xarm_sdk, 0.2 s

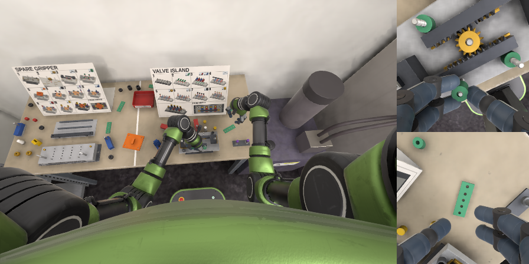R 519 -231 127, 0 0 -100, -68 -73 0, 25, tips 0 -22 145, 12 21 147, -12 21 147. L 381 1 86, 2 3 -100, -56 -83 -4, 5, tips 0 12 145, 12 -12 146, -12 -8 146. Base. Head -4 67. Camera 91 -5 965, 39 -3 -92, -7 -100 0
right.set_servo_cartesian([519.1, -231.5, 127.2, -179.9, 0.0, -42.8])
right.set_gripper_position(171)
right.move_thumb(0.0, -21.6, 145.4)
right.move_index(11.5, 20.9, 146.9)
right.move_middle(-11.5, 20.7, 146.8)
left.set_servo_cartesian([380.7, 1.0, 85.7, -178.0, -0.2, -34.2])
left.set_gripper_position(31)
left.move_thumb(0.0, 11.6, 144.5)
left.move_index(11.5, -11.9, 146.0)
left.move_middle(-11.5, -8.4, 145.7)
base.move(0.0, 0.0, 0.0)
head.move(-4.1, 66.7)

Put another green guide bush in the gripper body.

right.set_servo_cartesian([519.2, -231.4, 127.1, -179.9, 0.0, -42.8])
right.set_gripper_position(174)
right.move_thumb(0.0, -21.8, 145.4)
right.move_index(11.5, 20.8, 146.9)
right.move_middle(-11.5, 21.1, 146.9)
left.set_servo_cartesian([380.6, 0.6, 79.0, -177.9, -0.2, -34.2])
left.set_gripper_position(0)
left.move_thumb(0.0, 6.6, 142.6)
left.move_index(11.5, -5.9, 143.5)
left.move_middle(-11.5, -5.8, 144.2)
base.move(-0.1, 0.0, 0.0)
